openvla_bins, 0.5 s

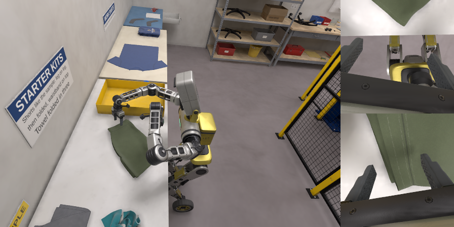R -423 65 1535, -13 80 59, 71 49 -51, 74. L -86 119 1218, -1 74 67, 23 -65 72, 107. Base. Camera 2010, 11 -72 -68

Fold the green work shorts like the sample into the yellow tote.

125 146 145 128 128 128 163 128 128 128 128 128 128 248 128 128 128
